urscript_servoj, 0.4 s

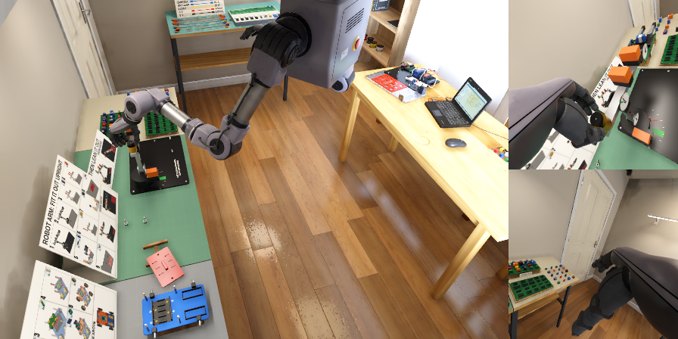R joints -8 14 136 10 -64 29, 473 -277 1247, 43 27 -86, 90 -22 38, 96, tips 15 -12 123, 26 105 124, 5 106 125, -16 106 122, -40 102 103. L joints 14 22 94 12 -73 16, 547 426 1109, -2 -1 -100, -97 -25 2, 33, tips 15 -23 124, 23 -71 125, 5 -71 125, -13 -71 121, -33 -72 109. Torso joints 795. Base. Camera -427 1020 1947, 41 -60 -69, -83 -56 0
servoj([-0.1382, 0.2484, 2.3731, 0.1771, -1.1197, 0.5062]) # right
rq_move(0) # right
set_thumb([0.015, -0.012, 0.123]) # right
set_index([0.026, 0.105, 0.124]) # right
set_middle([0.005, 0.106, 0.125]) # right
set_ring([-0.016, 0.106, 0.122]) # right
set_little([-0.040, 0.102, 0.103]) # right
servoj([0.2382, 0.3762, 1.6329, 0.2152, -1.2674, 0.2793]) # left
rq_move(168) # left
set_thumb([0.015, -0.023, 0.124]) # left
set_index([0.023, -0.071, 0.125]) # left
set_middle([0.005, -0.071, 0.125]) # left
set_ring([-0.013, -0.071, 0.121]) # left
set_little([-0.033, -0.072, 0.109]) # left
set_torso([0.795])
set_base([0.000, 0.000, 0.0000])

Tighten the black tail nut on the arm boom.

servoj([-0.1383, 0.2471, 2.3730, 0.1772, -1.1195, 0.5055]) # right
servoj([0.4102, 0.1317, 1.3653, -0.4730, -1.5403, 1.1408]) # left
rq_move(189) # left
set_thumb([0.015, -0.029, 0.124]) # left
set_index([0.023, -0.066, 0.125]) # left
set_middle([0.005, -0.066, 0.125]) # left
set_ring([-0.012, -0.065, 0.121]) # left
set_little([-0.032, -0.067, 0.109]) # left
set_base([0.000, 0.000, -0.0001])
